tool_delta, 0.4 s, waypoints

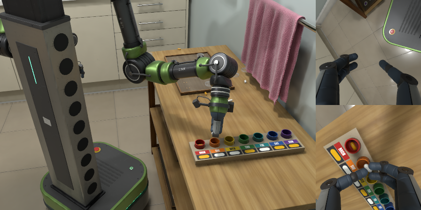R 180 668 814, 0 100 1, 23 0 97, 1, tips 0 -10 129, 12 9 131, -12 7 130. L -459 795 1457, 15 94 31, -43 34 -84, 49, tips 0 34 146, 12 -33 147, -12 -33 147. Base. Camera 1482, -1 55 83, 100 3 0

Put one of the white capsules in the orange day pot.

R494486498501500510499t500501499i500498499m500501500 L500500500500500500501t500500500i500500500m500500500 B500500500
